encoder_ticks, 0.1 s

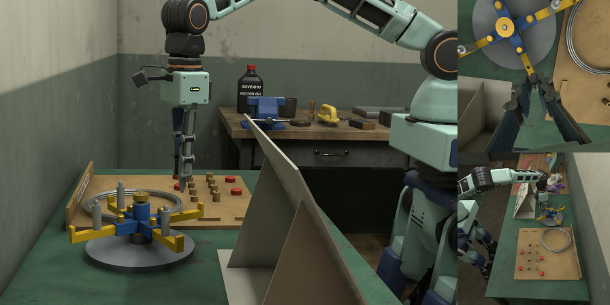R joints 19 59 55 78 -50 68 19, 607 125 1003, 0 0 -100, 38 -92 0, 14. Torso joints 454. Base. Camera 640 1147 1249, -12 -97 -21, -99 11 4
2261,2723,2676,2941,1481,2819,2267,14,454,0,0,2048

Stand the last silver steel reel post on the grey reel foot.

2243,2736,2666,2935,1476,2805,2279,7,454,0,0,2048
